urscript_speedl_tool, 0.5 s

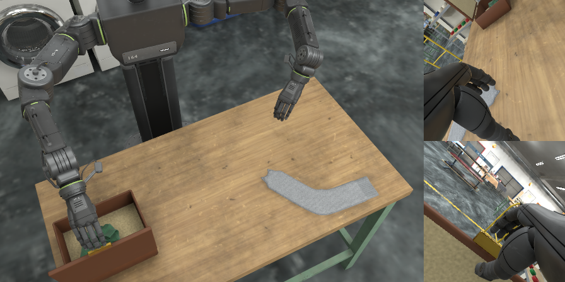R -311 977 427, 19 91 -37, 41 -42 -81, 48, tips 13 10 105, 18 70 105, 4 71 105, -11 71 102, -23 73 92. L 220 1140 969, 0 100 0, 64 0 77, 79, tips 13 7 104, 18 -85 105, 3 -85 105, -11 -86 102, -23 -84 88. Base. Camera 1309, -2 81 59, 100 3 0

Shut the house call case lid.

speedl(in_tool([0.001, -0.019, 0.085, 0.00, -0.01, 0.00]), a=5) # right
rq_move(119) # right
set_thumb([0.000, 0.008, 0.000]) # right
set_index([0.000, -0.007, 0.000]) # right
set_middle([0.000, -0.004, 0.000]) # right
set_ring([0.000, -0.007, 0.000]) # right
set_little([0.000, -0.006, 0.001]) # right
speedl(in_tool([0.000, 0.001, 0.000, 0.00, 0.00, 0.00]), a=5) # left
rq_move(5) # left
set_thumb([0.000, 0.000, 0.000]) # left
set_index([0.000, 0.000, 0.000]) # left
set_middle([0.000, 0.000, 0.000]) # left
set_ring([0.000, 0.000, 0.000]) # left
set_little([0.000, 0.000, 0.000]) # left
set_base([0.000, 0.000, 0.000])
